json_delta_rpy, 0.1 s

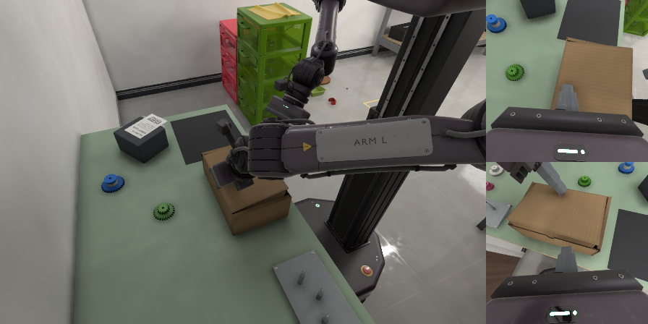R 314 -51 907, 59 25 -77, 38 -92 0, 0. L 472 20 900, 8 -57 -82, -99 -14 0, 0. Base. Camera 612 465 1396, -28 -67 -69, -93 38 0

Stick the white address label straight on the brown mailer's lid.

{"right": {"position": {"x": 3.5, "y": -27.0, "z": 4.3}, "rotation": {"roll": -1.4, "pitch": -1.3, "yaw": 1.7}}, "left": {"position": {"x": -0.5, "y": -0.1, "z": -2.0}}}
